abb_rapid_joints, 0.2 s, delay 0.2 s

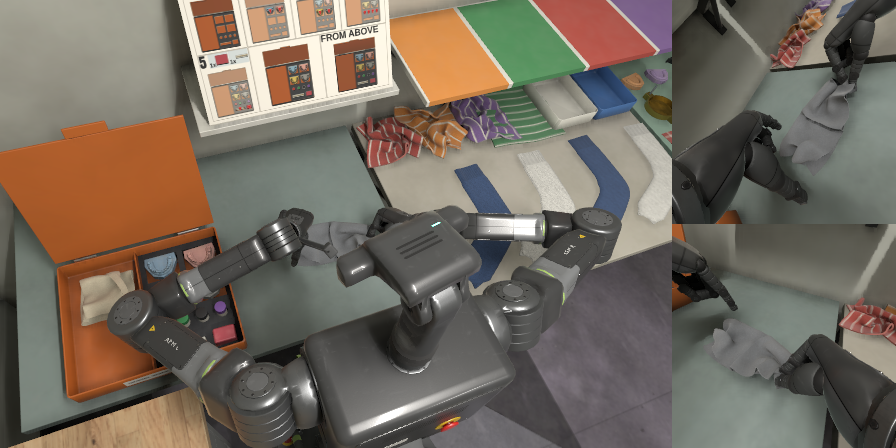R joints 61 70 -82 133 -143 41 -95, 384 -144 841, -4 50 -86, 100 9 0, 0, tips 14 42 126, 16 53 126, 6 45 63, -10 43 56, -22 42 51. L joints 66 36 -69 126 44 -79 47, 413 36 885, 3 -1 -100, -81 58 -3, 71, tips 15 12 123, 16 -105 124, 6 -43 77, -10 -40 68, -22 -39 63. Torso joints 250. Base. Camera -114 215 1901, 46 -23 -86, -34 -94 7
T_ROB_R: MoveAbsJ [61.5,69.8,-82.1,133.3,-143.0,41.4,-95.1], vmax, fine, tool0;
T_ROB_R: g_MoveTo 0.0;
T_ROB_R: Set_thumb [14.2,41.9,125.6];
T_ROB_R: Set_index [16.5,53.3,126.1];
T_ROB_R: Set_middle [6.5,44.8,62.9];
T_ROB_R: Set_ring [-10.4,43.1,55.6];
T_ROB_R: Set_little [-21.8,41.8,50.6];
T_ROB_L: MoveAbsJ [65.8,36.0,-69.1,126.2,44.3,-79.1,46.8], vmax, fine, tool0;
T_ROB_L: g_MoveTo 71.3;
T_ROB_L: Set_thumb [15.0,12.0,123.1];
T_ROB_L: Set_index [15.7,-105.1,123.6];
T_ROB_L: Set_middle [5.9,-43.4,76.9];
T_ROB_L: Set_ring [-9.7,-40.3,67.9];
T_ROB_L: Set_little [-22.0,-39.0,63.1];
Set_torso [250.1];
Set_base [0.0,0.0,0.0];

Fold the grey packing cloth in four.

T_ROB_R: g_MoveTo 0.6;
T_ROB_R: Set_thumb [16.4,59.2,119.8];
T_ROB_R: Set_index [19.1,35.6,119.4];
T_ROB_R: Set_middle [6.5,44.8,62.8];
T_ROB_R: Set_ring [-10.6,42.8,55.7];
T_ROB_R: Set_little [-21.4,41.7,50.5];
T_ROB_L: MoveAbsJ [65.7,35.7,-69.2,126.0,43.8,-79.5,47.5], vmax, fine, tool0;
T_ROB_L: g_MoveTo 62.1;
T_ROB_L: Set_thumb [15.0,5.1,124.5];
T_ROB_L: Set_index [14.7,-91.7,125.6];
T_ROB_L: Set_middle [5.9,-43.6,75.1];
T_ROB_L: Set_ring [-9.7,-40.2,66.9];
T_ROB_L: Set_little [-21.3,-38.4,60.4];
Set_base [0.1,0.0,0.0];
